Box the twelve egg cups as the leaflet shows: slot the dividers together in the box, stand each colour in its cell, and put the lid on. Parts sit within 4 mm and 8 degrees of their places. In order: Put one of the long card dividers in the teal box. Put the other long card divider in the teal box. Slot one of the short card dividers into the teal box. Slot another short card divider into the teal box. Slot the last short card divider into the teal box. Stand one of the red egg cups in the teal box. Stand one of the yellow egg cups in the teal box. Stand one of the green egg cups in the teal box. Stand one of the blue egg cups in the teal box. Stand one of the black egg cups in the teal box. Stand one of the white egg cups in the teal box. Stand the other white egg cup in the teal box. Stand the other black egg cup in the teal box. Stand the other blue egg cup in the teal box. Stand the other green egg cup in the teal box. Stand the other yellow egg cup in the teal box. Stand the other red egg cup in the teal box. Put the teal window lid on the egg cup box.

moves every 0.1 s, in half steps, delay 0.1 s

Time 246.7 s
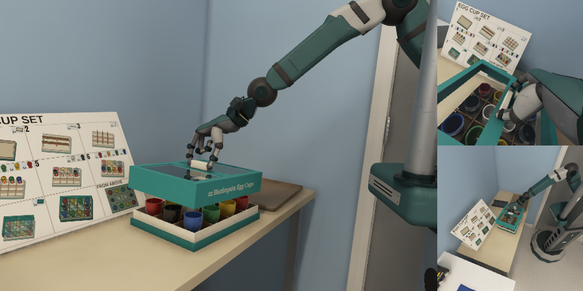C509 R492546459479593471419500559032t518515624i518579626m506545562e598445446

B482500499
hold
hold
hold
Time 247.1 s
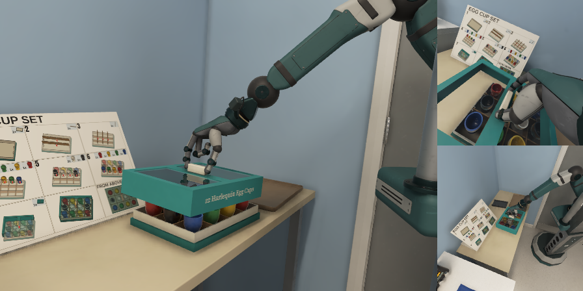C509 R492546454479593471419500559032t518515624i518579626m506545562e597445441

hold
hold
hold
hold
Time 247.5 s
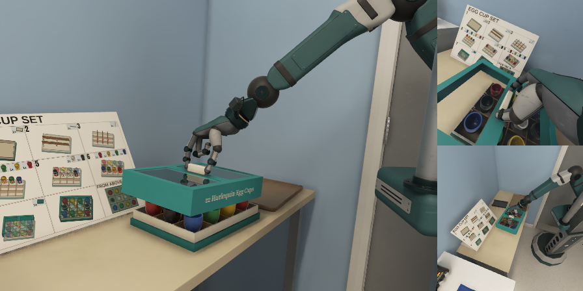C509 R492546453479593471419500559032t518515624i518579626m506545562e597445441

R500506510502500500500
R501510524503500497500
R505508542505500497500
R508502554507502496500
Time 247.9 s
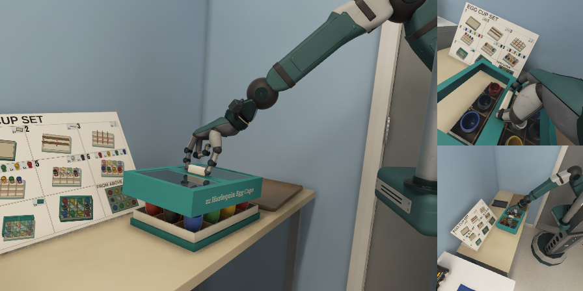C509 R492548457480594472419500559032t518515624i518579626m506545562e597446443

R508500547505502497500
R505500532503500497500
R502500516
R502498508
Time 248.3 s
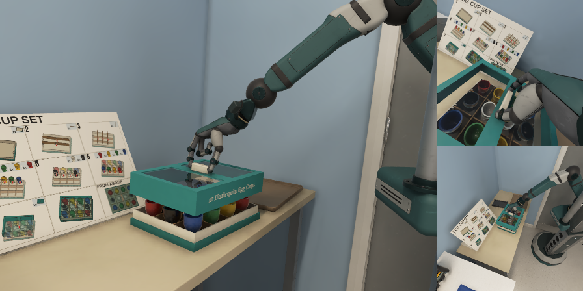C509 R493548465482595476420500560031t518515624i518579626m506545562e596446446

hold
R502498500500500500500
hold
hold
R500510502
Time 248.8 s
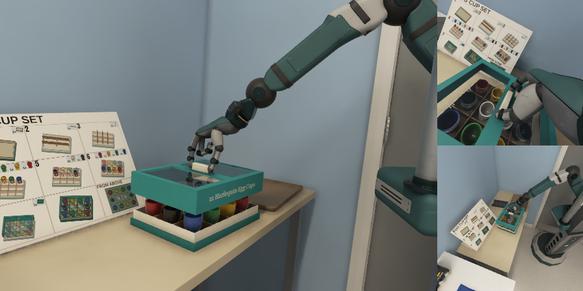C509 R494548466482595476420500560032t518515624i518579626m506545562e597446446

R498520502
R498526502
R500526500
R504528499
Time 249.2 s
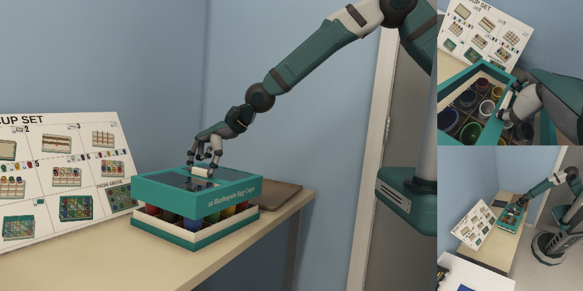C509 R493552466482595476420500560031t518515624i518579626m506545562e595448446

R504526499
R502518500
R500510502
R500504502
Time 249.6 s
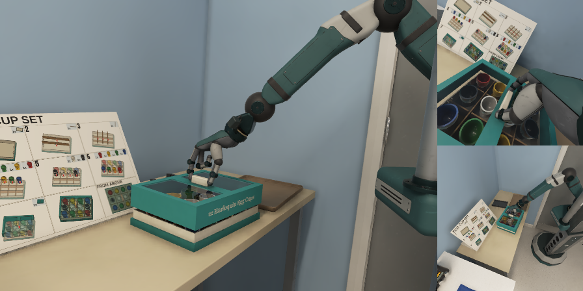C509 R494557466482595476420500560031t518515624i518579626m506545562e593450447

hold
hold
R502500500
R500504500
R500510500
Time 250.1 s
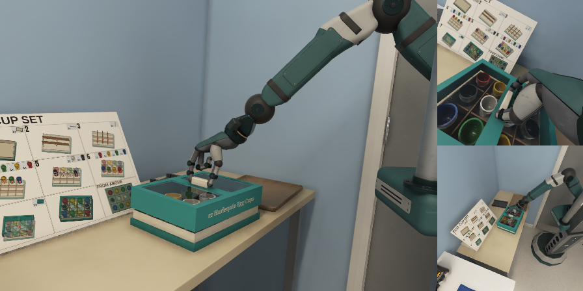C509 R494558466482595476420500560031t518515624i518579626m506545562e592450447

R500514500
R500514500
R500514500
R502516500
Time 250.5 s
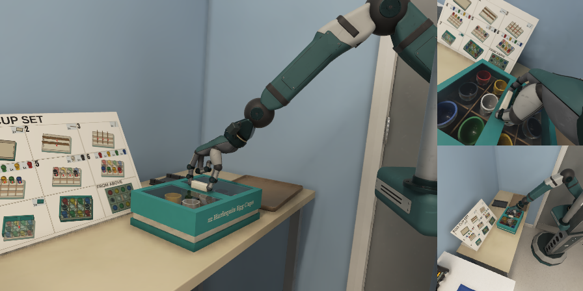C509 R494561466482595476420500560031t518515624i518579626m506545562e590452448

R502516500
R502512500
R500506502
hold
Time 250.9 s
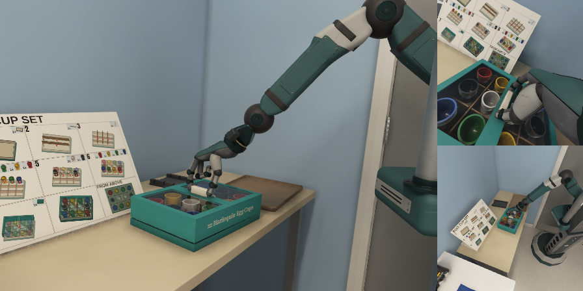C509 R494564466482595476420500560032t518515624i518579626m506545562e589453448

R500500500
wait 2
Rt503533491i501467491
Rt501512499i500488499
Rt500499500i500501500
Rt500497500i501503500
Rt501496499i501505500
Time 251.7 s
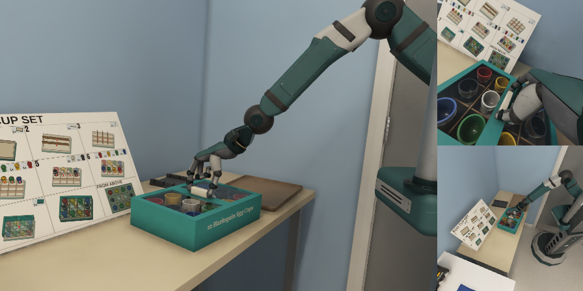C509 R494565466482595476420500560034t517514625i518580626m506545562e589454448

Rt499482499i499517500m500499505
Rt498482499i498518499m500499506
Rt498489500i498509499m500501507
Ri498499499m500500506
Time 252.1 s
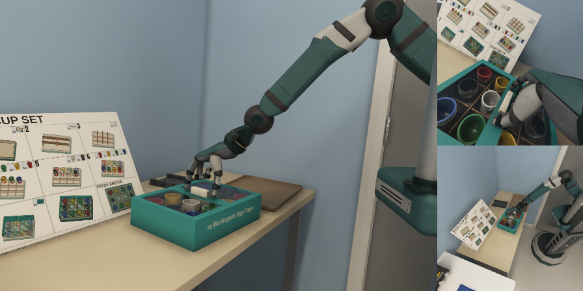C509 R494565466482595476420500560059t516497624i517598626m506544567e589454448

R502492500t499502500m500500505
R502482500t499502500m500499504
R500466500
R502454500
